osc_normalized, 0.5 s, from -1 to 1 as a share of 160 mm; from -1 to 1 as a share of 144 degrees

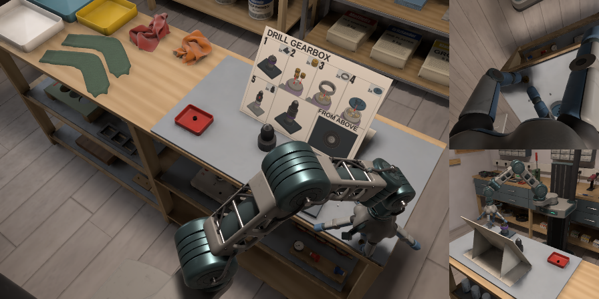R 557 -267 47, 0 0 -100, 92 39 0, 23, tips 0 -21 158, 124 0 138, 0 21 157, -124 0 138. Camera 13 -276 1063, 46 39 -80, 59 -81 -6

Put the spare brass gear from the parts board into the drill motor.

[0.011, 0.020, -0.112, 0.000, 0.000, 0.000, 0.78, 0.000, 0.026, -0.001, 0.000, 0.000, 0.000, 0.000, -0.027, -0.001, 0.000, 0.000, 0.000]
